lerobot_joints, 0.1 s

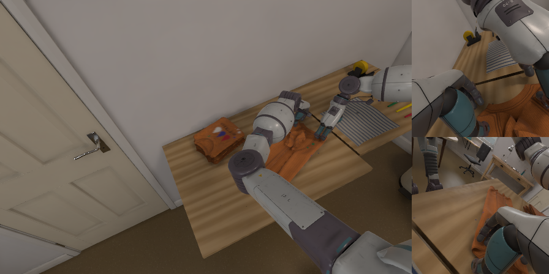R joints 100 45 -99 83 122 -64 -88, 693 -184 831, 0 0 -100, -37 93 0, 39, tips 21 28 153, 30 88 155, 6 88 154. L joints 90 17 -81 70 75 -48 -10, 826 -115 831, 0 0 -100, -50 86 0, 38, tips 21 -28 153, 29 -87 154, 6 -87 154. Torso joints 481. Base. Camera 168 459 1734, 64 -6 -77, -28 -95 -16
{"right_j1.pos": 99.9, "right_j2.pos": 44.9, "right_j3.pos": -98.7, "right_j4.pos": 82.8, "right_j5.pos": 122.4, "right_j6.pos": -64.4, "right_j7.pos": -87.8, "right_grip.pos": 33, "right_thumb_x.pos": 21.1, "right_thumb_y.pos": 28.1, "right_thumb_z.pos": 152.8, "right_index_x.pos": 29.9, "right_index_y.pos": 87.7, "right_index_z.pos": 154.7, "right_middle_x.pos": 5.8, "right_middle_y.pos": 88.2, "right_middle_z.pos": 154.5, "left_j1.pos": 89.8, "left_j2.pos": 17.5, "left_j3.pos": -80.8, "left_j4.pos": 70.4, "left_j5.pos": 74.9, "left_j6.pos": -48.2, "left_j7.pos": -10.1, "left_grip.pos": 32, "left_thumb_x.pos": 21.2, "left_thumb_y.pos": -28.3, "left_thumb_z.pos": 153.1, "left_index_x.pos": 29.5, "left_index_y.pos": -86.8, "left_index_z.pos": 154.3, "left_middle_x.pos": 5.9, "left_middle_y.pos": -87.4, "left_middle_z.pos": 154.3, "t1.pos": 480.8, "forward.pos": 0.0, "left.pos": 0.0, "turn_left.pos": 0.0}

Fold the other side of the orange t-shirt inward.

{"right_j1.pos": 99.9, "right_j2.pos": 44.5, "right_j3.pos": -99.8, "right_j4.pos": 82.3, "right_j5.pos": 122.9, "right_j6.pos": -63.5, "right_j7.pos": -88.5, "right_grip.pos": 33, "right_thumb_x.pos": 21.3, "right_thumb_y.pos": 27.9, "right_thumb_z.pos": 152.8, "right_index_x.pos": 29.8, "right_index_y.pos": 87.6, "right_index_z.pos": 154.6, "right_middle_x.pos": 5.8, "right_middle_y.pos": 88.3, "right_middle_z.pos": 154.4, "left_j1.pos": 89.2, "left_j2.pos": 17.4, "left_j3.pos": -80.9, "left_j4.pos": 70.1, "left_j5.pos": 74.6, "left_j6.pos": -47.6, "left_j7.pos": -10.5, "left_grip.pos": 32, "left_thumb_x.pos": 21.4, "left_thumb_y.pos": -28.2, "left_thumb_z.pos": 153.0, "left_index_x.pos": 29.4, "left_index_y.pos": -86.9, "left_index_z.pos": 154.2, "left_middle_x.pos": 6.0, "left_middle_y.pos": -88.0, "left_middle_z.pos": 154.2, "t1.pos": 480.8, "forward.pos": -0.1, "left.pos": 0.0, "turn_left.pos": 0.0}
